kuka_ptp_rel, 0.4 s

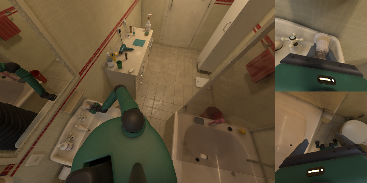R joints 83 50 -10 135 -29 -18 25, 45 -512 1014, 1 -18 -98, -100 -8 0, 110. L joints 92 113 -41 78 36 -38 46, -355 597 889, -72 48 -50, 55 84 0, 35. Torso joints 909. Base. Head 75 58. Camera 47 67 1881, 14 51 -85, 97 -26 0

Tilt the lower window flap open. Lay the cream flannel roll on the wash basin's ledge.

R: PTP_REL {A1 0.08, A2 -0.37, A3 0.03, A4 0.22, A5 -0.10, A6 0.14, A7 0.00}
L: PTP_REL {A1 2.83, A2 7.33, A3 -3.31, A4 -12.76, A5 10.23, A6 3.96, A7 -7.28}
L: GRIP(33.5)
SET_torso({t1 -1.5})
